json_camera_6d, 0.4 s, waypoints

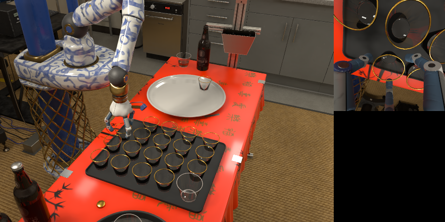R -184 76 1273, -1 81 58, -52 49 -70, 80, tips 0 -50 146, 41 23 147, -41 23 146. Base. Camera 865, 1 -81 -58
{"arm": {"position": [-0.184, 0.076, 1.273], "rotation": [0.852, 0.313, -0.419, -0.523, 0.492, -0.696], "gripper": 0.080, "thumb": [0.000, -0.050, 0.146], "index": [0.041, 0.023, 0.147], "middle": [-0.041, 0.023, 0.146]}, "base": [0.000, 0.000, 0.000]}

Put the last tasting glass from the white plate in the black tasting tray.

{"arm": {"position": [-0.177, 0.043, 1.260], "rotation": [0.852, 0.313, -0.420, -0.523, 0.492, -0.696], "gripper": 0.100, "thumb": [0.000, -0.059, 0.146], "index": [0.050, 0.029, 0.147], "middle": [-0.050, 0.029, 0.146]}, "base": [0.000, 0.000, 0.000]}
